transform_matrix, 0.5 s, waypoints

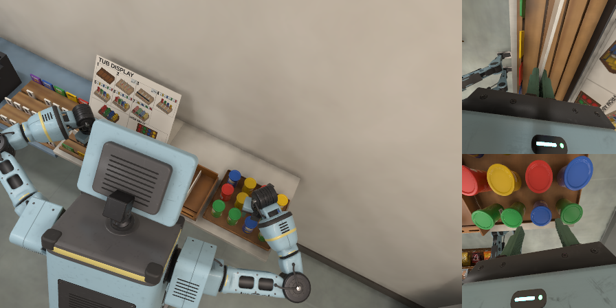R 360 -402 1001, 0 0 -100, 0 -100 0, 63. L 470 333 949, 0 0 -100, 97 -24 0, 3. Base. Camera -170 -263 2335, 50 2 -86, 28 -95 14
right matrix: 1.000 0.000 -0.002 0.360 0.000 -1.000 -0.001 -0.402 -0.002 0.001 -1.000 1.001; gripper: 0.063
left matrix: 0.240 0.971 0.002 0.470 0.971 -0.240 0.004 0.333 0.004 0.001 -1.000 0.949; gripper: 0.003
base: 0.000 0.000 0.000

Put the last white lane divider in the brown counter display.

right matrix: 1.000 0.000 -0.004 0.360 0.000 -1.000 0.000 -0.402 -0.004 0.000 -1.000 1.001
left matrix: 0.755 0.655 -0.030 0.454 0.656 -0.752 0.072 0.211 0.025 -0.074 -0.997 0.995; gripper: 0.000
